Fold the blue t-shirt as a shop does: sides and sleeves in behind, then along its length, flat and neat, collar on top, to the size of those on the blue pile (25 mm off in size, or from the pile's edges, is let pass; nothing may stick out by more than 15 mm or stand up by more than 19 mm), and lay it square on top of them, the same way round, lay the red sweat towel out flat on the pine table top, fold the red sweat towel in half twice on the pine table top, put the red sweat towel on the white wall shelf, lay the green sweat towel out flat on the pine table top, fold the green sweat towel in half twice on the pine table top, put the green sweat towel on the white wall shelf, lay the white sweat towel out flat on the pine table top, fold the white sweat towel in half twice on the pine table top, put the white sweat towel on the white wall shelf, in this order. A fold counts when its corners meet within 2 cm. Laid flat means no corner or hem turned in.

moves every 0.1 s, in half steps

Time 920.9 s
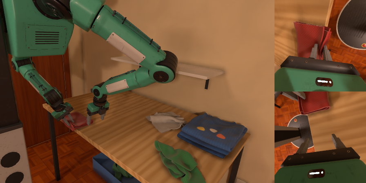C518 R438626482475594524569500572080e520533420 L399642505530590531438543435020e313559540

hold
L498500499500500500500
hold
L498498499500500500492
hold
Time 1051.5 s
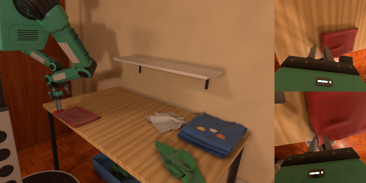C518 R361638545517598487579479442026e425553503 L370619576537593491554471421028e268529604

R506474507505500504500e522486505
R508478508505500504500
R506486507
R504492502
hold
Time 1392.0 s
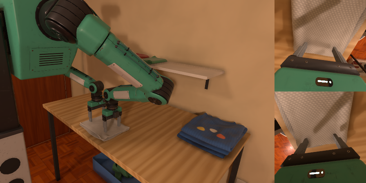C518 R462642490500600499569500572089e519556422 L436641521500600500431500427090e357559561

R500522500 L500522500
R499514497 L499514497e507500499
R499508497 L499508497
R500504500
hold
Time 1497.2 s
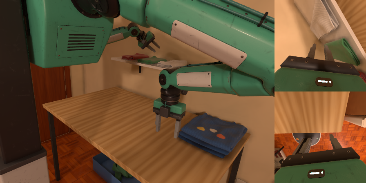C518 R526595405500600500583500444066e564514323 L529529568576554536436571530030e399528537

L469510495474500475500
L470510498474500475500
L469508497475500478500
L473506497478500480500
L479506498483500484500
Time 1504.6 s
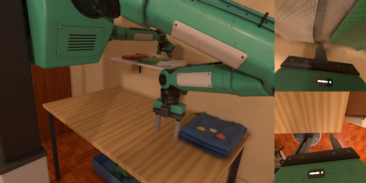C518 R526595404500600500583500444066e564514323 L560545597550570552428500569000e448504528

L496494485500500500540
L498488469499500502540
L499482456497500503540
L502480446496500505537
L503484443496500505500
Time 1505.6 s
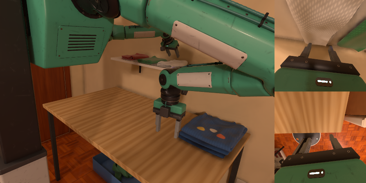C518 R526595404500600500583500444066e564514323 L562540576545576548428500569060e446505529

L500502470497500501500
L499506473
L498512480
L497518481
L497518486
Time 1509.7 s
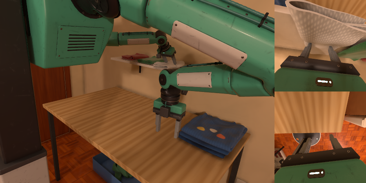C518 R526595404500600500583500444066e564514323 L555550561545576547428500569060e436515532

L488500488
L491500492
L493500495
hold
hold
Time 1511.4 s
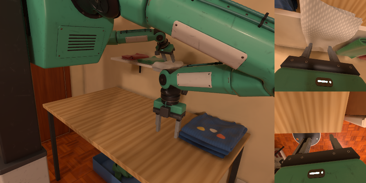C518 R526595404500600500583500444066e564514323 L552545557544577547428500569055e434513533

L488470493497490486500
L484474487496484479500
L478476481497480472500
L469476476496478470500
L464478471496476470500
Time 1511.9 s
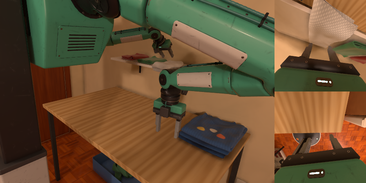C518 R526595404500600500583500444066e564514323 L547538553552568551420518557055e427518535

L463482471496476470500
L464486471496478470500
L468490473496480470500
L469494476495480467500
L472498479493482466500
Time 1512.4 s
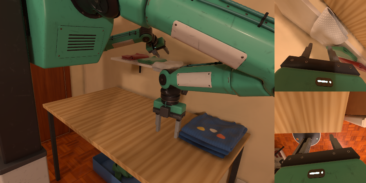C518 R526595404500600500583500444066e564514323 L538535545559555560419545539055e418528533

L475502478491484466500
L476506481491486466500
L477512479491486466500
L476514481491486466500
L478514481491486466500
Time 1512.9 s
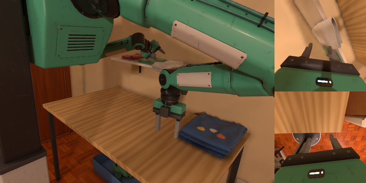C518 R526595404500600500583500444066e564514323 L532537540566540564434572523055e409541526

L477518483491486466500
L479520482489486465500
L481520488491486466500
L484520491491486466500
L486524492489490465500
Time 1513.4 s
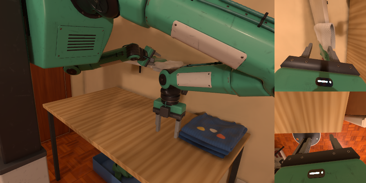C518 R526595404500600500583500444066e564514323 L527543537567525570459591507055e402554515

L489530491487492464500
L488534493487494464500
L489534495489494465500
L491530496490496472500
L495524498494498480500
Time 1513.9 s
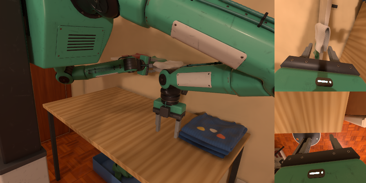C518 R526595404500600500583500444066e564514323 L525552535569511571489599495055e396563502

L496512500497498488500
hold
hold
hold
L497498501502500501523
L499500502503500499500
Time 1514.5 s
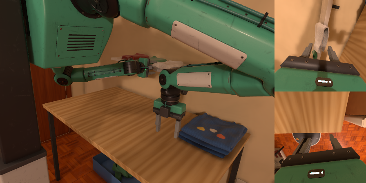C518 R526595404500600500583500444066e564514323 L525554535569508572494600494066e395565500

L500500504
L500502504502500496500
L500502504504500495500
L500502504
L500500504503500497500
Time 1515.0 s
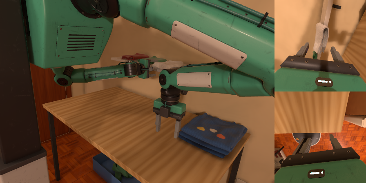C518 R526595404500600500583500444066e564514323 L526554536569505572497600497078e395565499

hold
L497500501
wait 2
L500498504
L505498509
L510498513e513492510
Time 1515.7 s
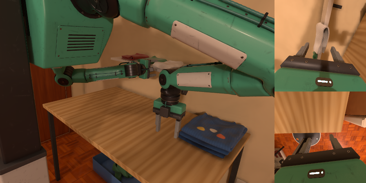C518 R526595404500600500583500444066e564514323 L527555538569504572497600498078e396565499

L511498514e517492512
L513498516
L513498516
L513498516
L513498516
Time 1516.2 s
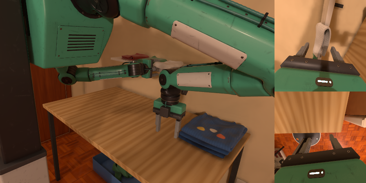C518 R526595404500600500583500444066e564514323 L531555542569504572497600498078e400563502

L513496516
L511498516
L510498513
L506498511
hold
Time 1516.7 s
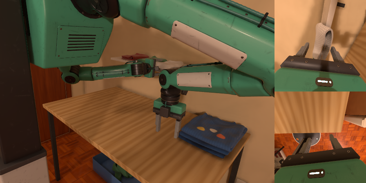C518 R526595404500600500583500444066e564514323 L535555546569504572497600497078e404562503

hold
hold
L496498498500500500492
hold
hold
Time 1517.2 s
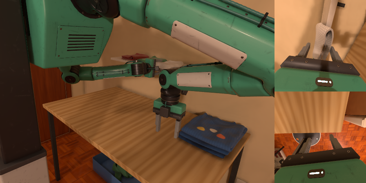C518 R526595404500600500583500444066e564514323 L535555546569504572497600497070e404562503

L497498501500500500492
hold
L496498500500500500492
hold
L496498498501500498492
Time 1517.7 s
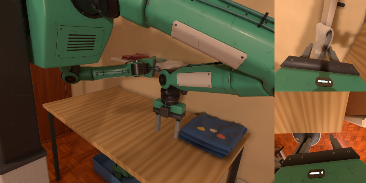C518 R526595404500600500583500444066e564514323 L535555546569504572497600497046e404562503

hold
L497498501500500500492
L497498501
L497498501500500500497
hold
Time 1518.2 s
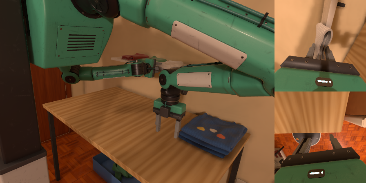C518 R526595404500600500583500444066e564514323 L535555546569504572497600498035e404562503

hold
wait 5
L495498498500500500492
hold
L495498498500500500492
hold
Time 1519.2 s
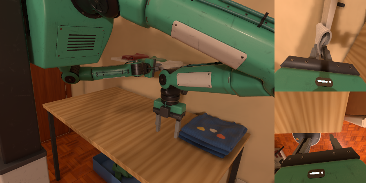C518 R526595404500600500583500444066e564514323 L535554546569504572497600498021e404562503

L496498498500500500492
hold
L496498500498500499493
hold
hold
hold
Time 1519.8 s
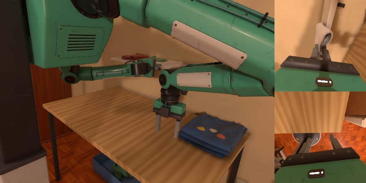C518 R526595404500600500583500444066e564514323 L535554546569504572497600497016e404562503

L497498501500500500493
hold
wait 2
L496498498500500500495
L498494499
L497490501
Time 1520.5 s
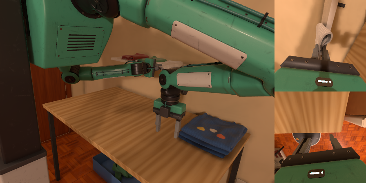C518 R526595404500600500583500444066e564514323 L535554546569504572497600497012e404562503

L499484502
L499482502499500502500
L499480502
L498480504497500501500
L498480504
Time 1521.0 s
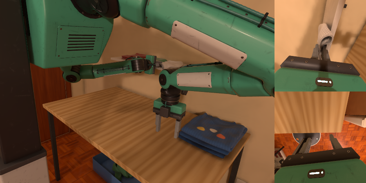C518 R526595404500600500583500444066e564514323 L535549546569505572496600496012e405561505

L499478502499500502500
L497482501
L497488501
hold
hold
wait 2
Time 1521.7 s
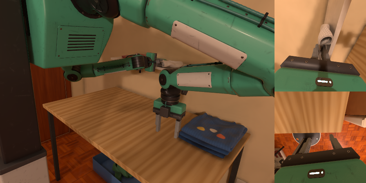C518 R526595404500600500583500444066e564514323 L536546547569506572495600496012e406560506

L497488501497498501500
L501476503497500503500
L504464506497500503500
L505458509496500505500e517478525
L507454509494500504500e520474528
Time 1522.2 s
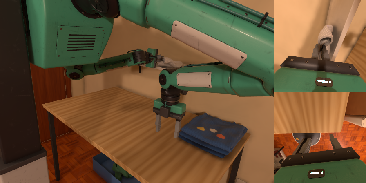C518 R526595404500600500583500444066e564514323 L537540548569510572493600493012e408557509

L506454511494500504500
L508456512496500505500
L510456513495500507500
L513458516493500506500
L514458517494500504500
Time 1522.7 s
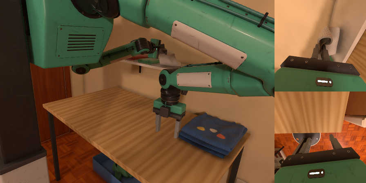C518 R526595404500600500583500444066e564514323 L541528552568516571488599488012e415550515

L515460520494500504500
L517460521493500506500
L517462521495500507500
L517460521496500505500
L517462521494500504500
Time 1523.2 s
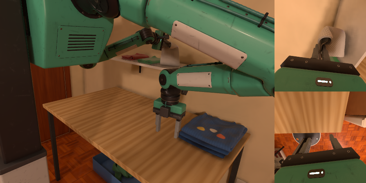C518 R526595404500600500583500444066e564514323 L546518557567523570484597484012e423542520

L517464521494502504500
L518466523496502505500
L520464524496502505500
L520464524494504504500
L519462521494504504500
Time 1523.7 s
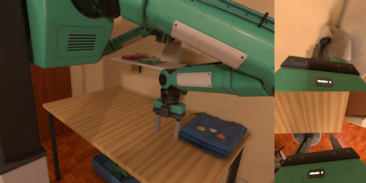C518 R526595404500600500583500444066e564514323 L553509563568528568480596480012e431533524

L515462520496504505500
L514460517496504505500
L513458516497504503500
L511456514497504503500
L507464509
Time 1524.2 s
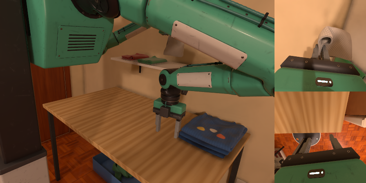C518 R526595404500600500583500444066e564514323 L558498568569533564476594478012e437523527

L502474505497502501500
L499486502
L497494501499500502500
L496498500
hold
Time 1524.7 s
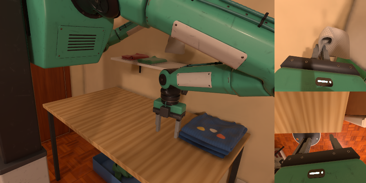C518 R526595404500600500583500444066e564514323 L559495569569534563475594477012e438520528

hold
hold
hold
hold
hold
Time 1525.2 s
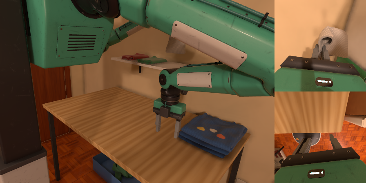C518 R526595404500600500583500444066e564514323 L559495569569534563475594477012e438521528

hold
hold
hold
hold
hold
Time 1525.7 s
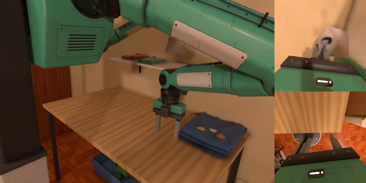C518 R526595404500600500583500444066e564514323 L559495569569534564475594477012e438521528

hold
hold
hold
hold
hold
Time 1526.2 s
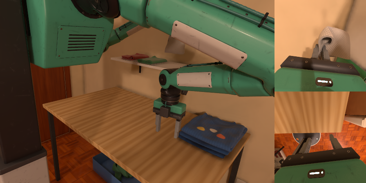C518 R526595404500600500583500444066e564514323 L559495569569534564475594477012e438521528

hold
hold
hold
hold
hold
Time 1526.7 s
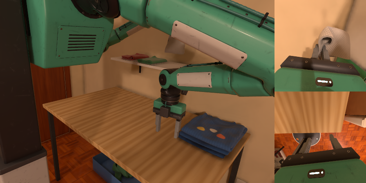C518 R526595404500600500583500444066e564514323 L559495569569534564475594477012e438521528

hold
hold
hold
hold
hold
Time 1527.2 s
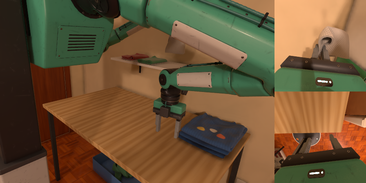C518 R526595404500600500583500444066e564514323 L559495569569534564475594477012e438521528

hold
hold
L482498486
L465498470497498503500
L449498452496498505500
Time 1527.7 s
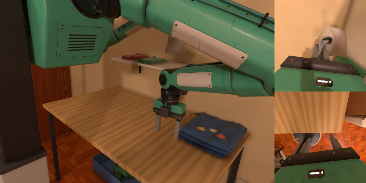C518 R526595405500600500583500444066e564514323 L555495566569535564474594476012e436522528

L439498439496498505500
L435500434496496505500
L436500433496496505500
L434502432494498508500
L433504434493498510500
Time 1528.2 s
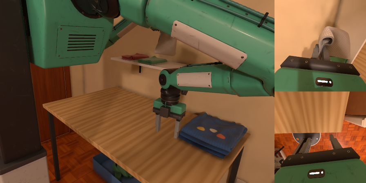C518 R526595404500600500583500444066e564514323 L539495548566540564471592473012e429529528

L431510433493498512500
L430516430494500515500
L430522430493500516500
L434526432492500518500
L441532439493504521500
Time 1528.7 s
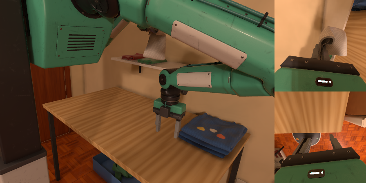C518 R526595404500600500583500444066e564514323 L521501530560551562460586468012e425533527

L447540446492508523500
L450554450492512527500
L452568451493516532500
L455582454494518534500
L459588458495518533500
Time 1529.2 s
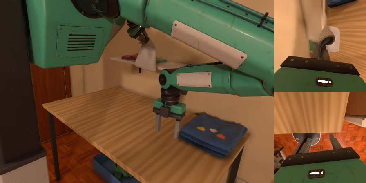C518 R526595404500600500583500444066e564514323 L508517516551568552436571470012e419538525

L465586465493518532500
L472576470493520532500
L477564477499524528500
L481552483503526523500
L484544487506530520500
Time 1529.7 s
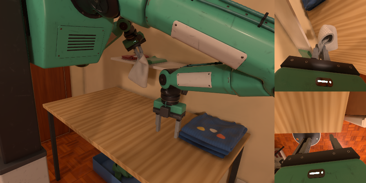C518 R526595404500600500583500444066e564514323 L502537509541581541415551484012e411542525

L488540488507532518500
L490538489508532517500
L489534491508532517500
L489532491508534517500
L491532492508532517500
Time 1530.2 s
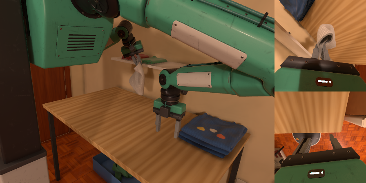C518 R526595404500600500583500444066e564514323 L500548506539585536408536514012e405540528

L491532492508532517500
L490530493508532517500
L490528493508532517500
L492524492508530517500
L493514495504520511500
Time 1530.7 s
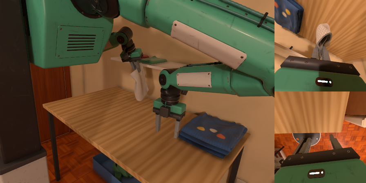C518 R526595405500600500583500444066e564514323 L498556504535588532412520543012e402537531

hold
hold
hold
L497498501503500499500
hold
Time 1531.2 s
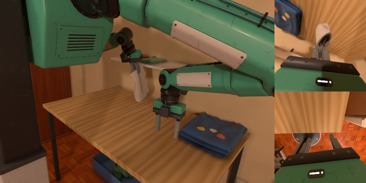C518 R526595405500600500583500444066e564514323 L498557504535588532413518545012e402536531

L496498498
L495504498502510505500
L493516495506522511500
L493524495509530515500
L492526494508532517500e500494504
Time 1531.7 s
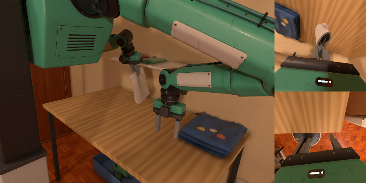C518 R526595404500600500583500444066e564514323 L497560503533589531418510557012e402535532

L492524494508532517500
L490526493508532517500
L491526496511532516500
L491528496514532513500
L493524495518532510500
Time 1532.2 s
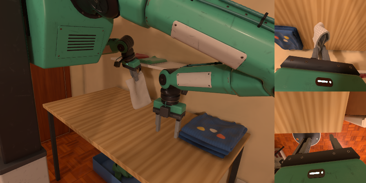C518 R526595405500600500583500444066e564514323 L496568502529591531438493578012e402533534

L493522495518532508500
L493524495518532508500
L491524496518532508500
L493522497518530508500
L495522496518532508500
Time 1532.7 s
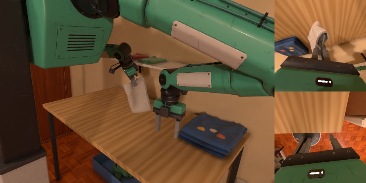C518 R526595404500600500583500444066e564514323 L495575501532587538464474590012e402530535

L495522496518532508500
L495522496518532508500
L496520498518530508500
L496520500523528508500
L497520501525524507500
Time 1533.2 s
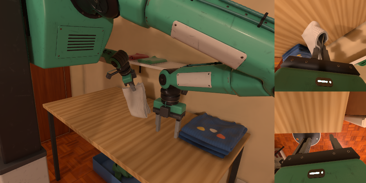C518 R526595405500600500583500444066e564514323 L494581501537582544493456589012e404528536

L499518502529520504500
L499516502533518504500
L499516502534518502500
L499516502533518504500
L499518502533518504500
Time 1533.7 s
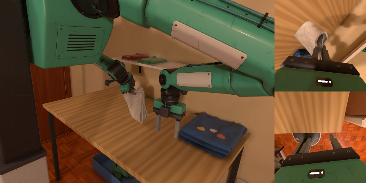C518 R526595404500600500583500444066e564514323 L495587501543569559509432573012e409529535

L500518500533516504500
L498520499533514504500
L498524499535514504500
L497528501537512505500
L498526499533508505500
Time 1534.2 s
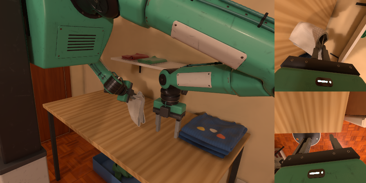C518 R526595404500600500583500444066e564514323 L495593502549549572520413546012e416532531

L496522498524506504500
L496512498514504502500
L496504500508502501500
hold
hold
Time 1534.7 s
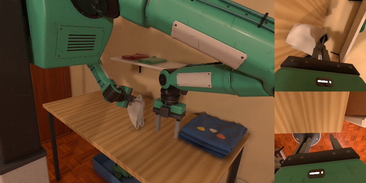C518 R526595404500600500583500444066e564514323 L495597501550541576523409534012e420534528

hold
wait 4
L492500492503502499500
L485504485
L474508475503502497500
L467510470503502497500
